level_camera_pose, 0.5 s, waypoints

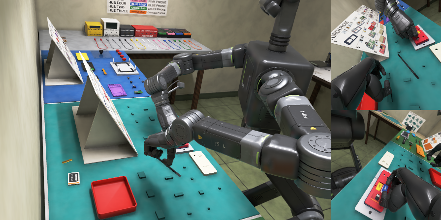R 109 610 930, 20 97 11, 43 1 -90, 10, tips 17 28 107, 18 64 108, 6 43 69, -10 41 62, -21 39 56. L 50 550 685, 0 100 0, 63 0 -78, 6, tips 18 -32 107, 18 -63 107, 6 -43 74, -10 -40 66, -21 -39 60. Base. Camera 634, 6 47 88, 99 -12 0
R527653482520597511543501410010t500500500i500500500m500500500r500500500l500500500 L512637421500600500563500422006t500500500i500500500m500500500r500500500l500500500 B500500500

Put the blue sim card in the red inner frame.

R527653482520597511543501410008t500501499i500498499m500500501
